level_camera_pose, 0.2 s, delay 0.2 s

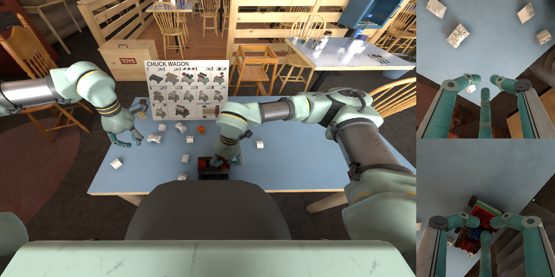R 67 490 270, 0 100 1, 2 1 -100, 21, tips 0 -20 132, 15 9 132, -16 9 132. L -283 421 317, 1 100 -1, 94 -2 -34, 21, tips 0 18 146, 16 -9 146, -16 -10 147. Base. Head 0 52. Camera 1284, 0 79 62, 100 0 0
R517622317500600501502501400021t500500500i500500500m500500500 L429605329501600499594498466021t500500500i500500500m500500500 B500500500 E500500

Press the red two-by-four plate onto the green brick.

R516623317500600500502500400006t500506499i494497498m506497498 Lm499499500 E501500
